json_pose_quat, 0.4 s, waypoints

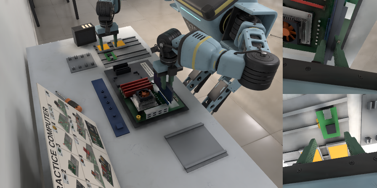R 526 -219 66, 1 0 -100, 100 1 1, 67. L 418 245 100, -1 0 -100, -100 0 1, 20. Base. Camera 811 910 732, -29 -69 -66, -92 40 -2
{"right": {"position": [0.526, -0.219, 0.066], "rotation": [0.004, 0.703, 0.711, 0.000], "gripper": 0.067}, "left": {"position": [0.418, 0.245, 0.100], "rotation": [0.004, 0.707, -0.707, -0.002], "gripper": 0.020}, "base": [0.000, 0.000, 0.000]}

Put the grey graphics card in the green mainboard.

{"left": {"position": [0.419, 0.246, 0.097], "rotation": [0.000, 0.707, -0.707, 0.003], "gripper": 0.011}}
